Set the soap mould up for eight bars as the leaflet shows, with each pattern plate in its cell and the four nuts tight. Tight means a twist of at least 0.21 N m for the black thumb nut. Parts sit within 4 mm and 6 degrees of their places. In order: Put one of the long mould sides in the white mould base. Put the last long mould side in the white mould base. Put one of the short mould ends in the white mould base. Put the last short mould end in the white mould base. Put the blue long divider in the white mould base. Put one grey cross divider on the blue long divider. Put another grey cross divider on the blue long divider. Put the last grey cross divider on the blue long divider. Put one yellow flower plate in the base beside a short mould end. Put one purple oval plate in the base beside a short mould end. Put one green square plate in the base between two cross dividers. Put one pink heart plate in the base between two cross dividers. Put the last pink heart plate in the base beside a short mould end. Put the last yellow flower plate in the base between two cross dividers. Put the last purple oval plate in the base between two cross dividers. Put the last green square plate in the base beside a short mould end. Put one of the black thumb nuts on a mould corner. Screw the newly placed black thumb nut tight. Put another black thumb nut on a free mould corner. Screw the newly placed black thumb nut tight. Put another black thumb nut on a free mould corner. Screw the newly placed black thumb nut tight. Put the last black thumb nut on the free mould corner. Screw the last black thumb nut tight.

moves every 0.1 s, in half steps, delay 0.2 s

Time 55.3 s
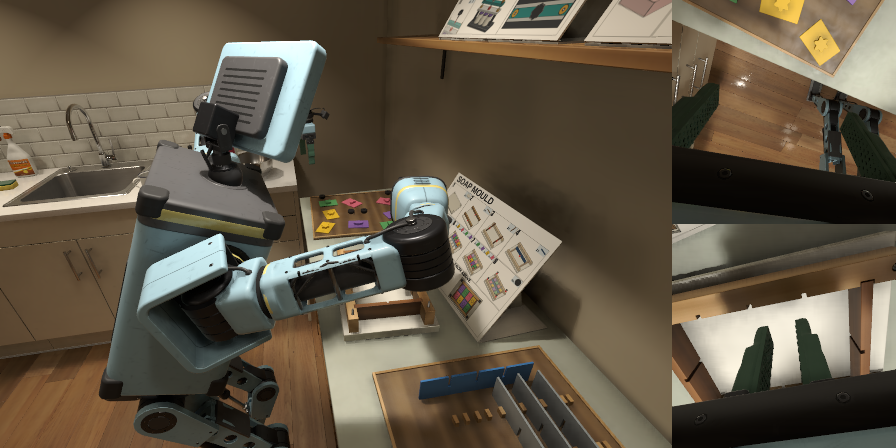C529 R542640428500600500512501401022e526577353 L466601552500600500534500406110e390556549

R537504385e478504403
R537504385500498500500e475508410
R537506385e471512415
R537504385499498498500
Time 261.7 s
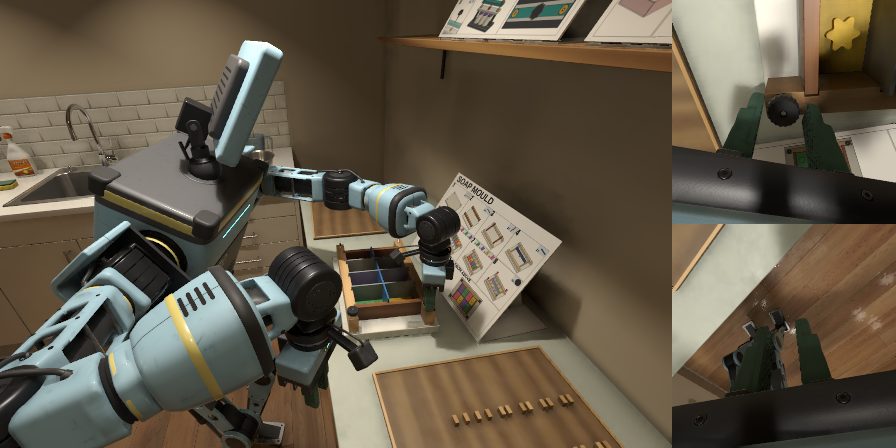C529 R485621333500600500462500407022e420577294 L549648411500600501487499599036e496595467

L500500500500390500500
L499502498501388502500
L500502500501388502500e498496497
L500500500500390500500
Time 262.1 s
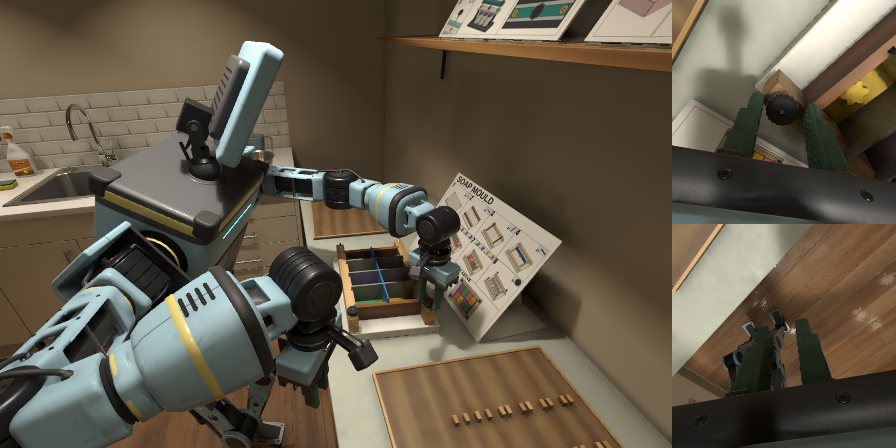C529 R485621333500600500462500407022e420577294 L549648411500600500424500565036e497596468

L501498502502388499500
L500500500500388500500
L499500498500390500500
L500500500500390500500e502496499
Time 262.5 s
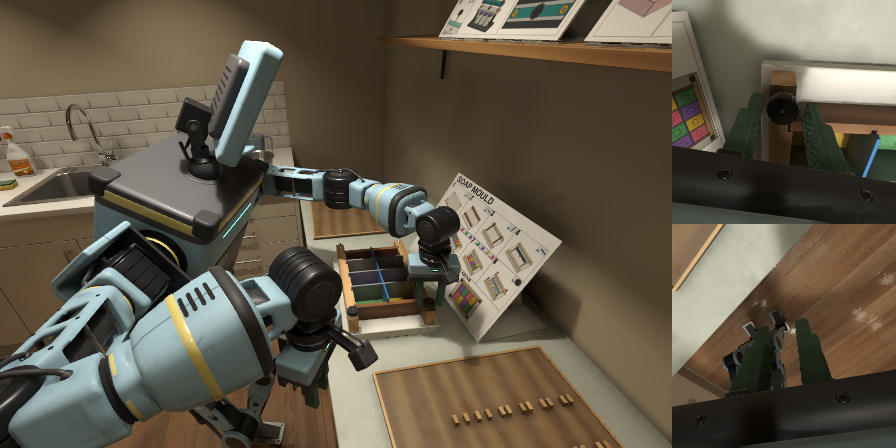C529 R485621333500600500462500407022e420577294 L549648411501600501401501486036e497596468

L500500500500388500500
L500498500500386500500
L500500500500384500500
L500500500500384500500e499498498
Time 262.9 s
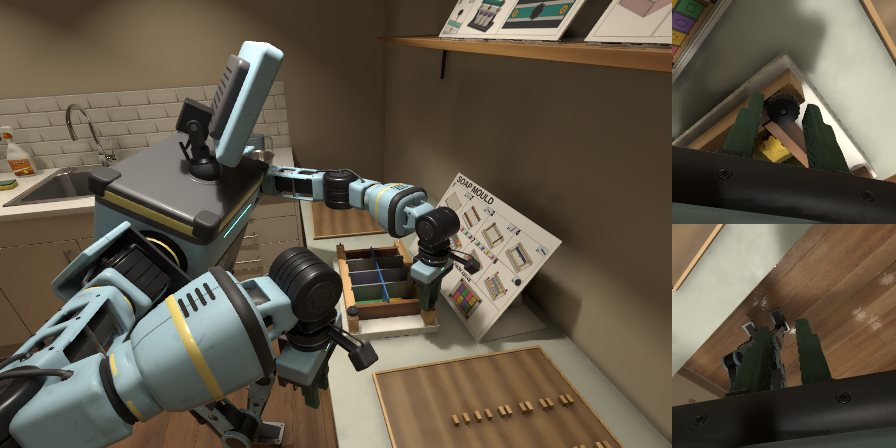C529 R485621333500600500462500407022e420577294 L549648411501600501445501416036e497596468

L500500500500382500500
L500500500500382500500
L500502500500384500500
L501500502500384500500e501496502
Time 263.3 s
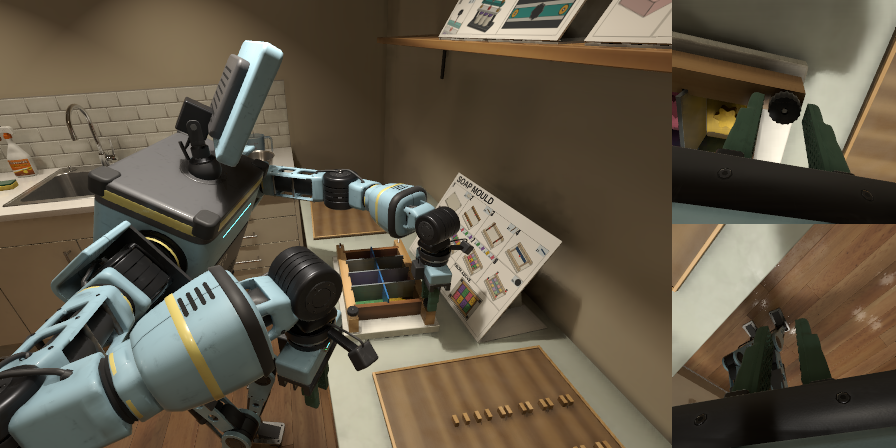C529 R485621333500600500462500407022e420577294 L549648411501600501531501405036e496596467

L500500500500384500500
L500498500500384500500
L500500500500382500500
L501500502500382500500e501498502
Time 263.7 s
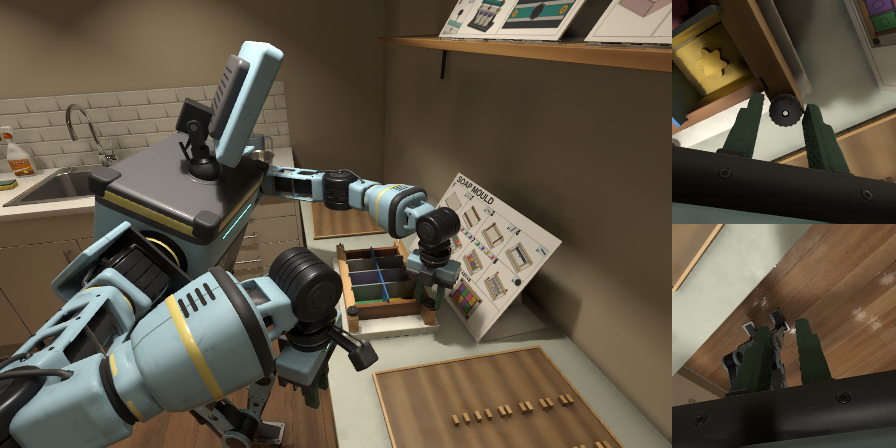C529 R485621333500600500462500407022e420577294 L549648411501600502593500464036e496596467

L500500500500406500500
L500498500500452500500
hold
hold
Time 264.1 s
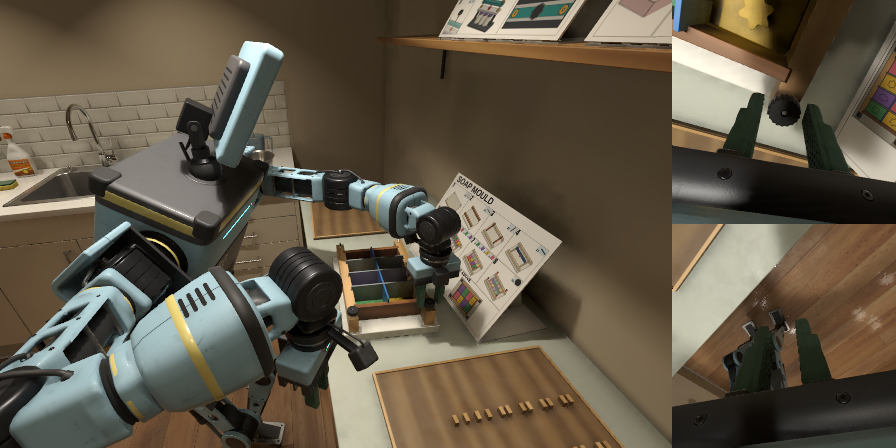C529 R485621333500600500462500407022e420577294 L549648411500600501593500537036e496596467

L500504500499550498464
L500506500499600498500
L499504498500614500500
L499504498500614500500e499496498
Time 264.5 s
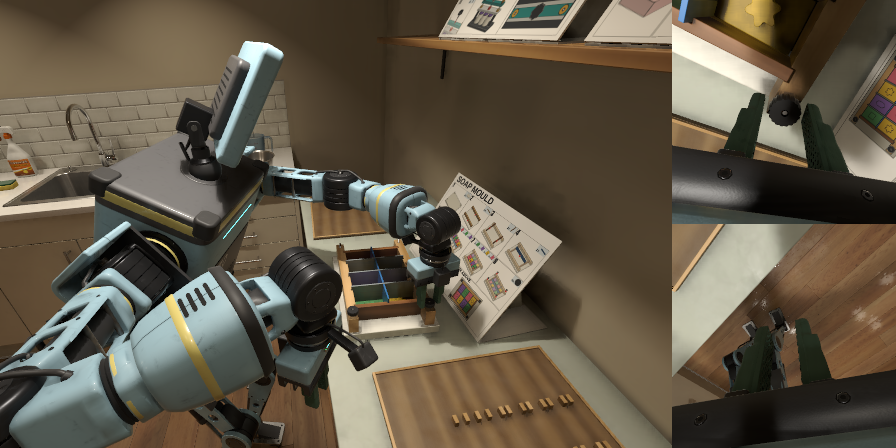C529 R485621333500600500462500407022e420577294 L549648411501600501599499515028e497597468

L499504498500614500500
L497504499500614500500
L497504499500612500500
L496504498500612500500
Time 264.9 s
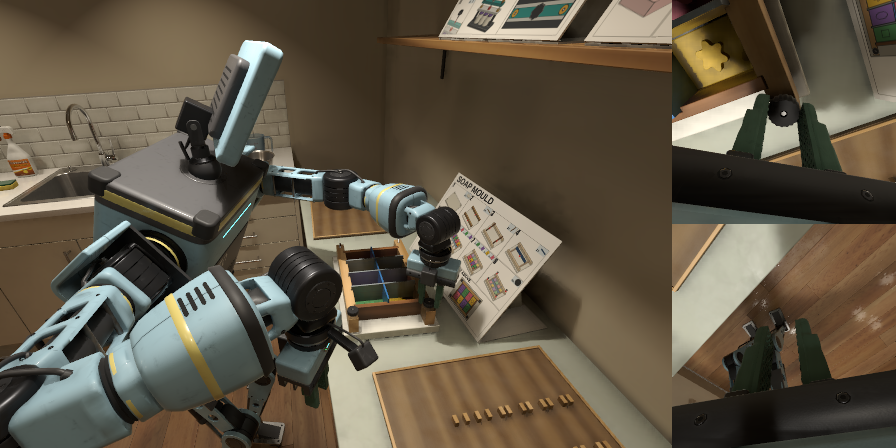C529 R485621333500600500462500407022e420577294 L549648411501600501569500427027e496596468

L497504499500612500500e501498502
L497504499501614502500
L496504500501612502500
L496504500501612502500
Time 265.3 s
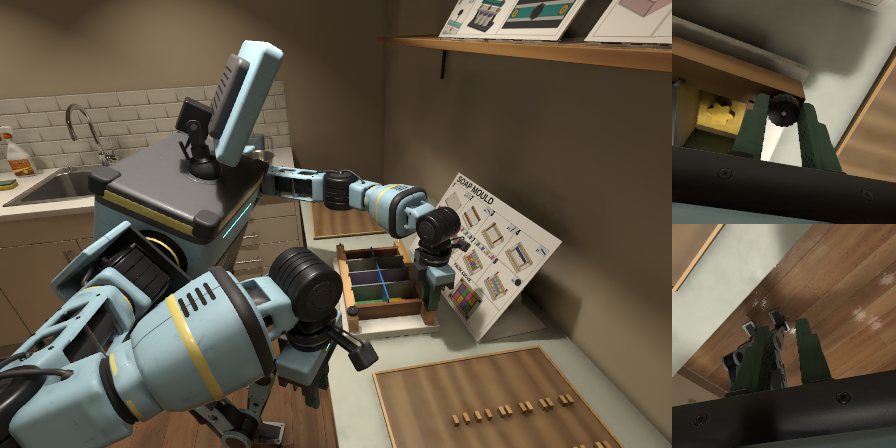C529 R485621333500600500462500407022e420577294 L549648411501600501491501400027e496596467

L496504500501614502500
L496504500501612502500e499496498
L497504502501612502500
L497504502501612502500
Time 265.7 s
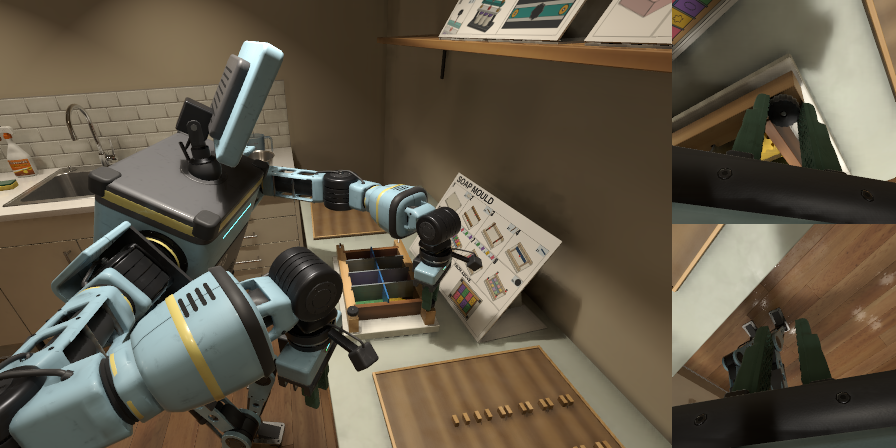C529 R485621333500600500462500407022e420577294 L549648411501600501426501433027e496596467

L497504502501614502500
L497504502500616500500
L498504501500616500500e500498500
L498502501503616501500
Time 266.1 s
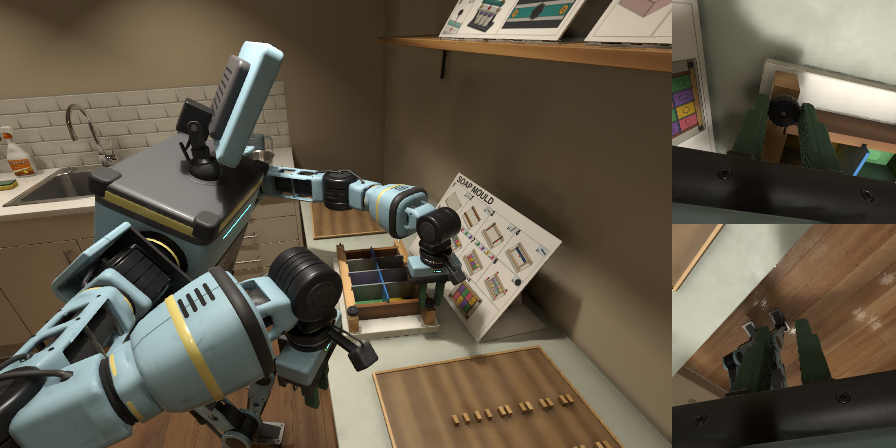C529 R485621333500600500462500407022e420577294 L549648411500600501401500512027e496596467

L498502501502618499500
L498502501500618500500
L498502501500618500500
L498502501500616500500e503496501
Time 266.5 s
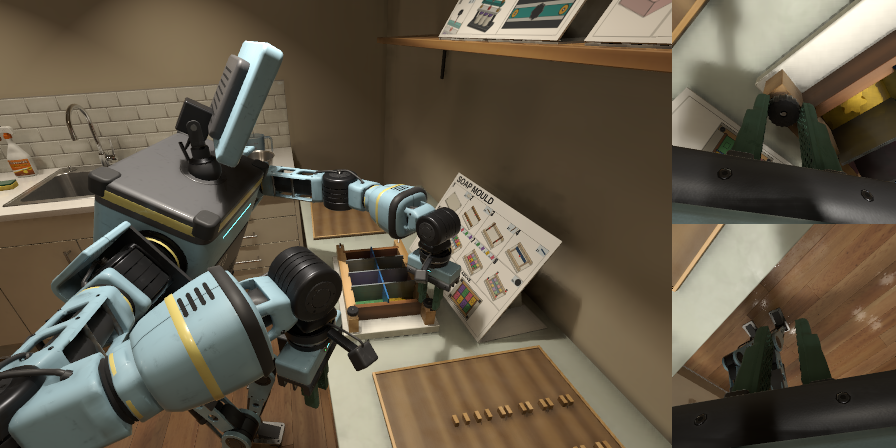C529 R485621333500600500462500407022e420577294 L549648411501600501457499590027e496596467

L500502500501618502500
L500502500501618502500
L500502500500598500500
L500502500500552500500
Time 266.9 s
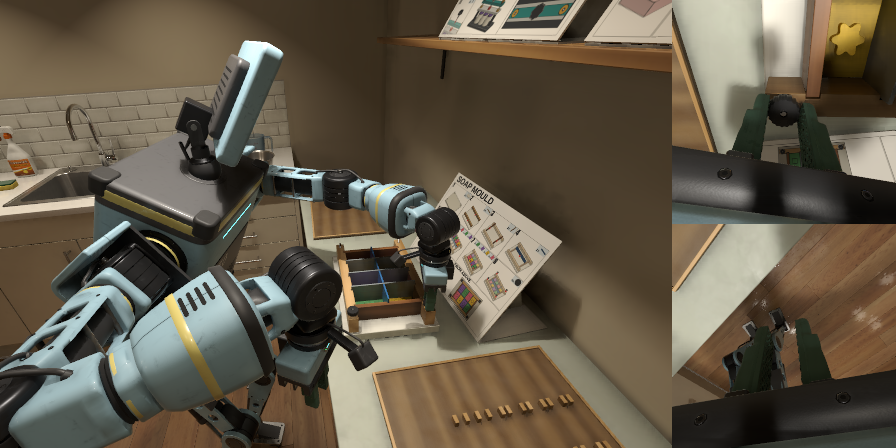C529 R485621333500600500462500407022e420577294 L549648411501600501533498594027e496596467

L500502500500516500500
hold
hold
L499502498500450500514
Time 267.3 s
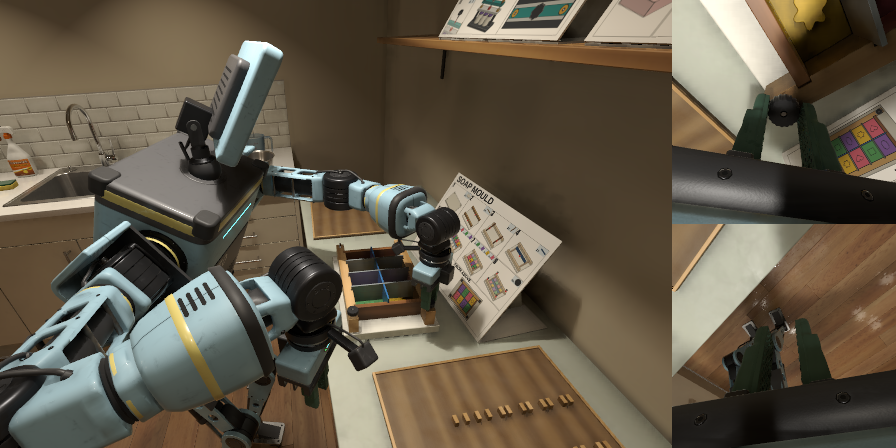C529 R485621333500600500462500407022e420577294 L549648411501600501563498577027e496596467

L499504498498400501509e501496502
L499504498498384501500
L502498499500386500500
L500500500500390500500
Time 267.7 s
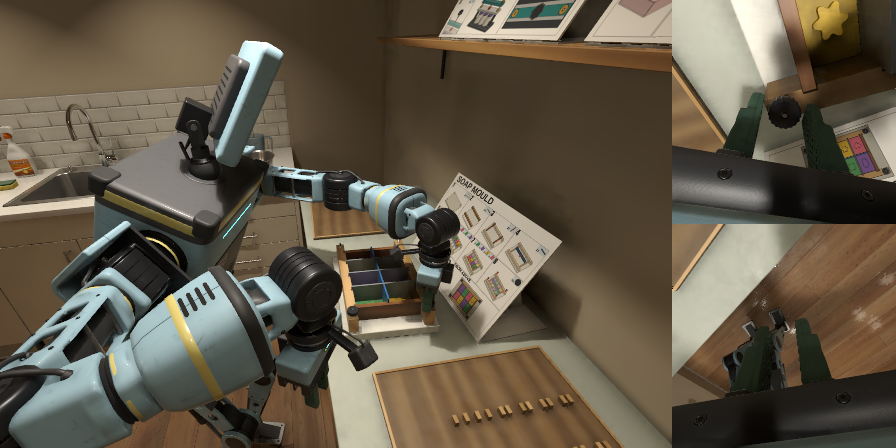C529 R485621333500600500462500407022e420577294 L549649411501600501521499598036e496596468

L500500500500388500500
L501500502500388500500e502496499
L499500498500388500500
L500498500500388500500
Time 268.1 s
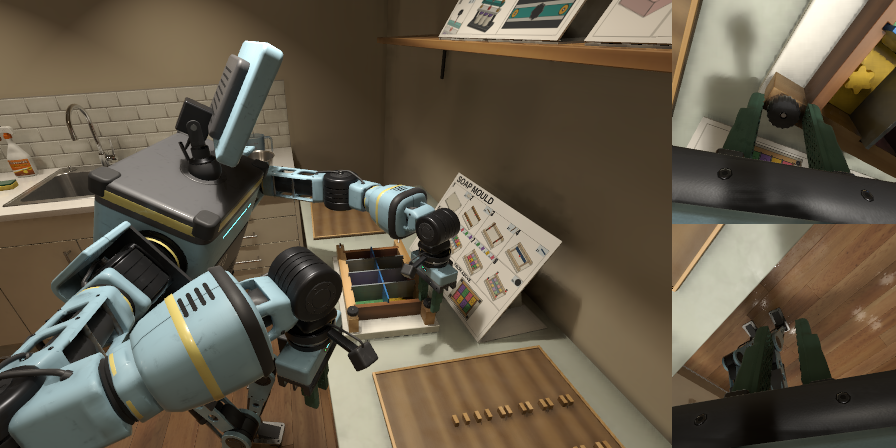C529 R485621333500600500462500407022e420577294 L549649411501600501432500573036e496596468

L498500501501384502500
L500500500501382502500
L499500498500382500500e500496500
L500500500500384500500
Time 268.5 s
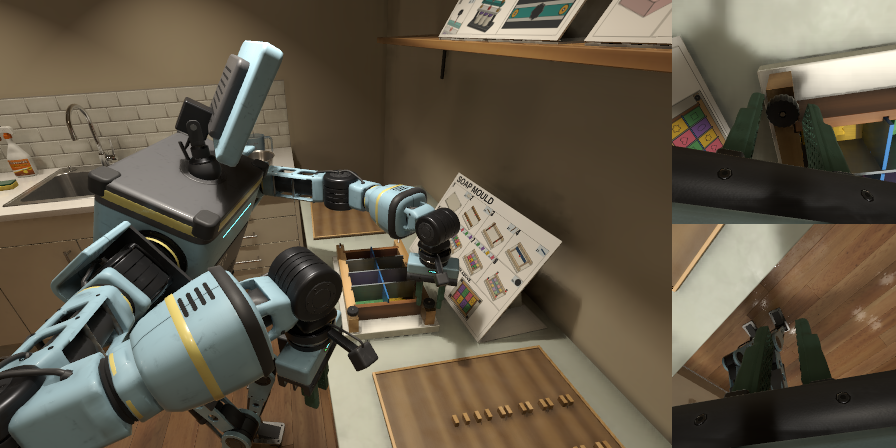C529 R485621333500600500462500407022e420577294 L549649411500600501400500506036e496597467

L501500502500384500500
L500502500500384500500
L500500500500382500500e500496500
L500500500500382500500
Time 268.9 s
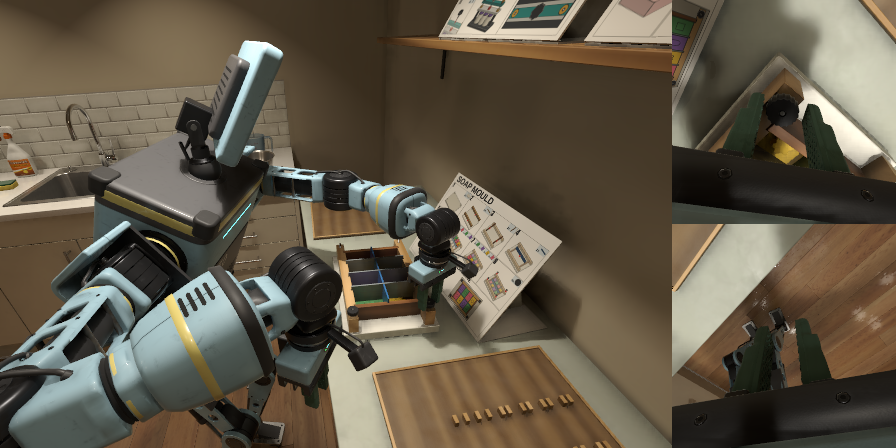C529 R485621333500600500462500407022e420577294 L549649411501600501433501426036e496597467

L500498500500382500500
L500500500500384500500
L500500500500384500500e502498499
L500502500500382500500
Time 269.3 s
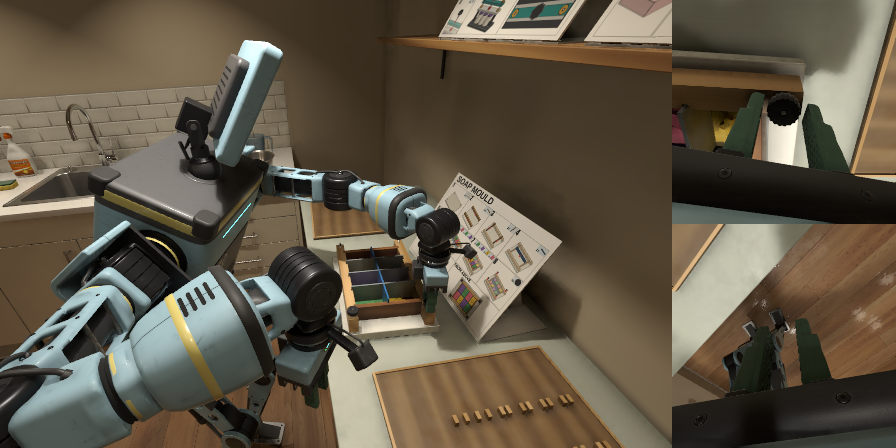C529 R485621333500600500462500407022e420577294 L549649411501600501526501404036e496597467

L500500500500382500500
L500500500500384500500
L500500500500384500500e500496500
L500500500500386500500
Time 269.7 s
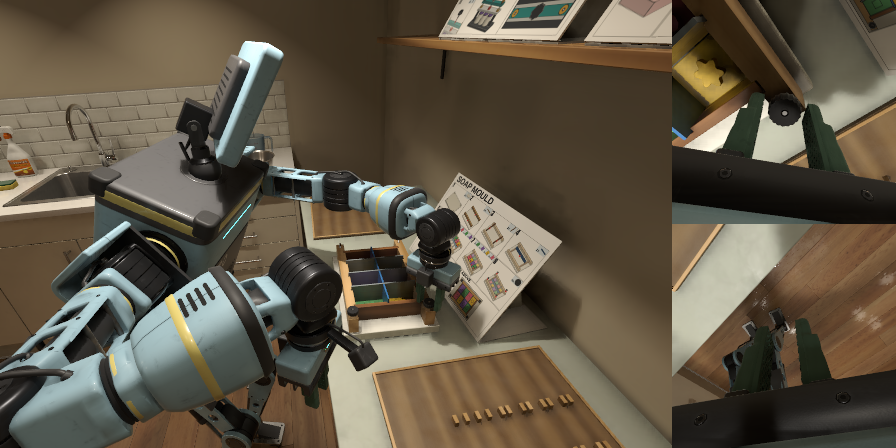C529 R485621333500600500462500407022e420577294 L549649411500600501592500460036e496597467

L501498502500386500500
L500500500500416500500
L500500500500464500500
hold
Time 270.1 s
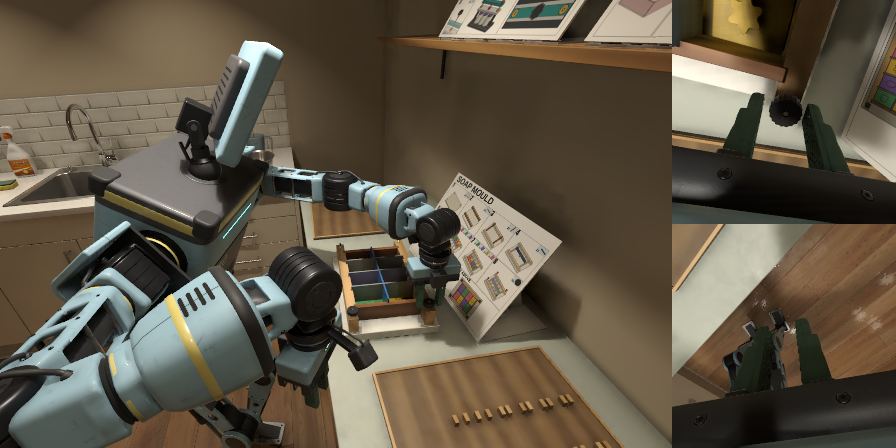C529 R485621333500600500462500407022e420577294 L549649411500600501595500532036e496597467

hold
L501500502499550498464
L501500502499598498500e503494505
L500500500500614500500
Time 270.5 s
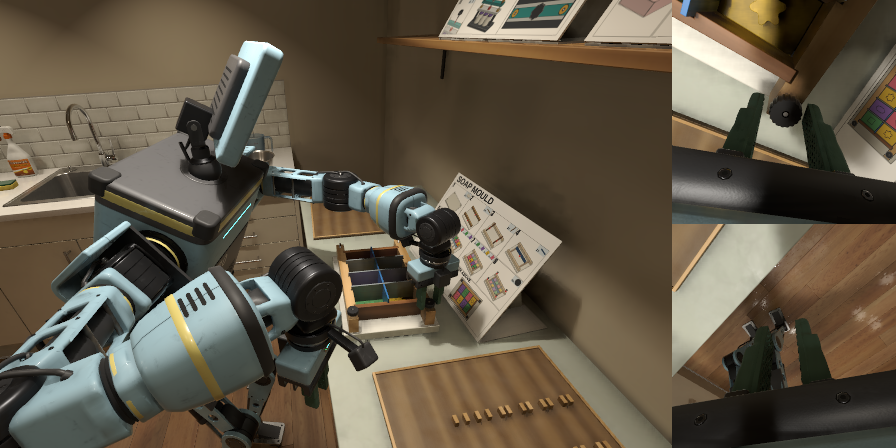C529 R485621333500600500462500407022e420577294 L549649411501600501597499525027e496597468

L500500500500614500500
L499500498500612500500
L497498499500610500500
L497498499500612500500
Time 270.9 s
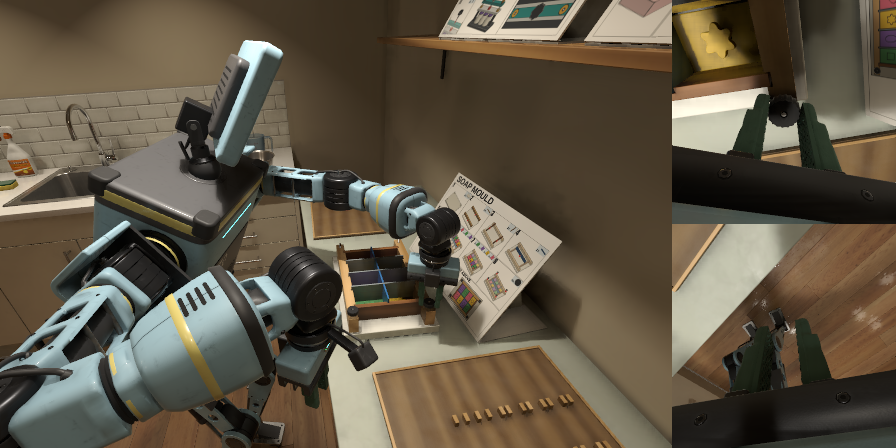C529 R485621333500600500462500407022e420577294 L549649411501600501583500444027e496597467

L497498499500614500500e501494502
L498498501500612500500
L498498501500610500500
L498498501500612500500
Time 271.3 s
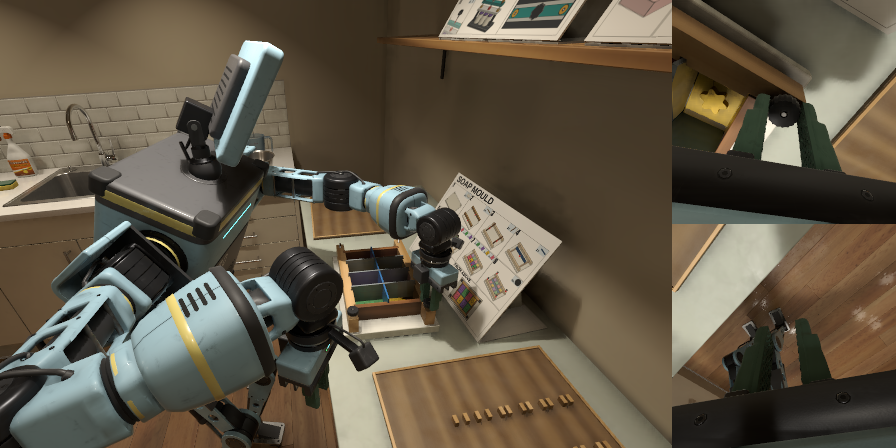C529 R485621333500600500462500407022e420577294 L549649411500600501522501402027e496596467

L498498501500612500500
L498498501500612500500e500494500
L498498501500610500500
L498498501500612500500
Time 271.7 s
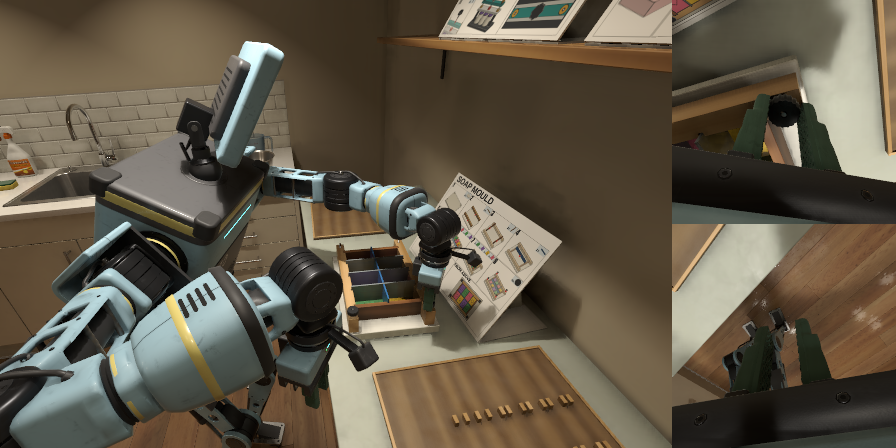C529 R485621333500600500462500407022e420577294 L549649411500600501442501419027e496596467

L498498501500612500500
L498498501500612500500
L498498501500614500500e500494500
L498498501500616500500
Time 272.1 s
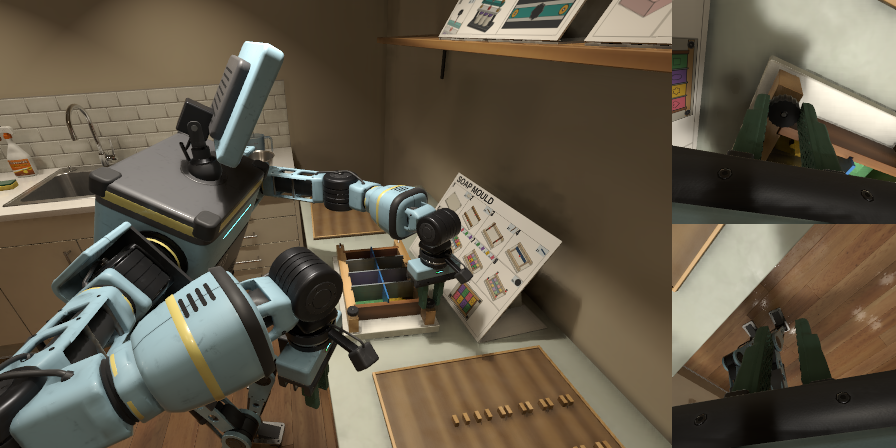C529 R485621333500600500462500407022e420577294 L549649411500600501400500490027e496597467

L498498501500616500500
L499498503500618500500
L499498503500618500500
L498498501500616500500e501494502
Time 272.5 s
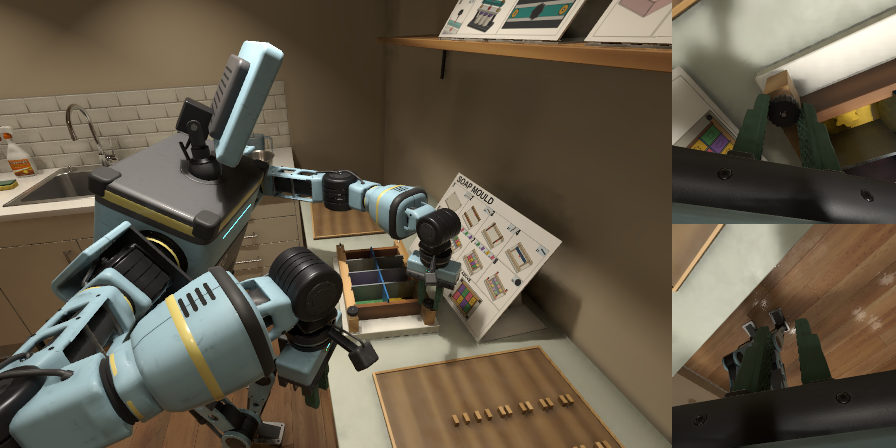C529 R485621333500600500462500407022e420577294 L549649411500600501429499571027e496596467

L500498500500618500500
L500498500500618500500
L500498500500616500500
L500498500500598500500
